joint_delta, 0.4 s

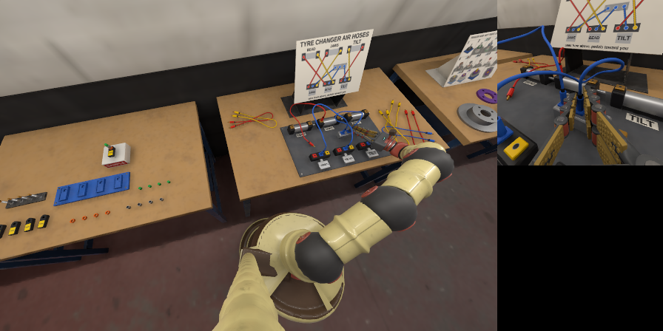R joints 44 64 21 51 -104 -87 -138, 729 -296 76, 57 80 -21, 82 -57 3, 12. Torso joints 256. Base. Camera 36 197 866, 41 8 -91, 18 -98 0

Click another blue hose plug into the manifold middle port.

R499498500501495508503488 B500500500
